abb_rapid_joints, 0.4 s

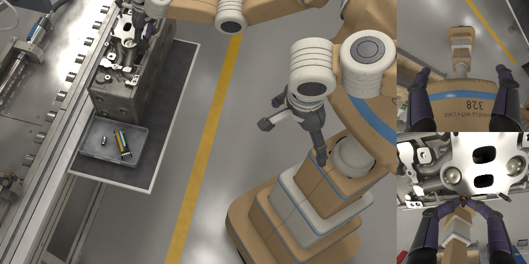R joints 36 31 21 60 41 -106 70, 375 -628 1101, 4 -3 -100, -82 -57 -1, 8, tips 0 -12 146, 0 13 144. L joints 150 -18 -134 73 -12 80 -53, 313 -24 1416, -18 0 -98, 0 -100 0, 126, tips 0 75 146, 0 -74 147. Torso joints 761. Camera 681 193 2117, -25 -39 -88, -86 50 2
T_ROB_R: MoveAbsJ [35.7,31.4,21.2,59.8,41.1,-105.7,69.7], vmax, fine, tool0;
T_ROB_R: g_MoveTo 8.1;
T_ROB_R: Set_thumb [0.0,-11.9,145.7];
T_ROB_R: Set_index [0.0,12.8,144.2];
T_ROB_L: MoveAbsJ [150.1,-18.2,-133.9,73.3,-11.8,80.3,-52.9], vmax, fine, tool0;
T_ROB_L: g_MoveTo 126.1;
T_ROB_L: Set_thumb [0.0,74.6,146.0];
T_ROB_L: Set_index [0.0,-74.1,146.5];
Set_torso [760.8];

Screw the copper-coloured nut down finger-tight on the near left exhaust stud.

T_ROB_R: MoveAbsJ [35.7,31.4,21.3,59.9,41.1,-105.4,69.6], vmax, fine, tool0;
T_ROB_R: g_MoveTo 30.0;
T_ROB_R: Set_thumb [0.0,-23.6,145.7];
T_ROB_R: Set_index [0.0,24.8,146.7];
T_ROB_L: MoveAbsJ [150.3,-17.9,-133.8,73.7,-11.8,80.1,-52.9], vmax, fine, tool0;
